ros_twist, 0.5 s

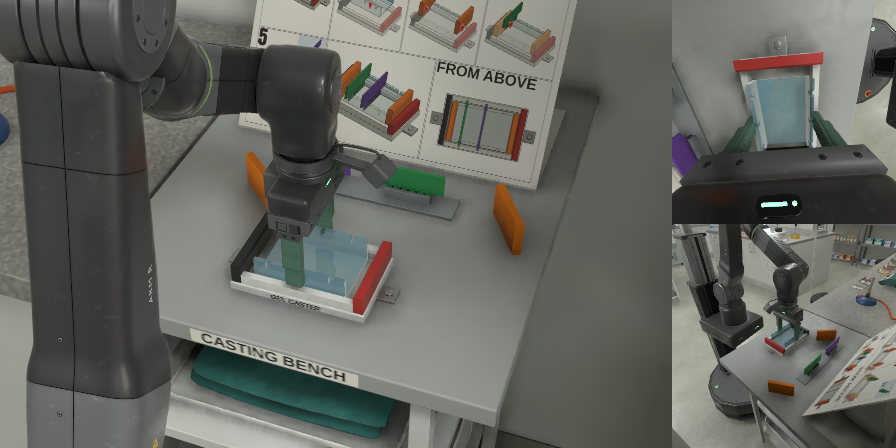R 486 -73 40, 0 0 -100, -99 14 0, 78. Camera -337 -301 815, 74 18 -65, 22 -98 -1

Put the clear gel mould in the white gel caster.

twist: {linear: {x: -0.001, y: -0.002, z: -0.001}, angular: {x: 0.00, y: 0.00, z: 0.00}}
gripper: {position: 0.094}
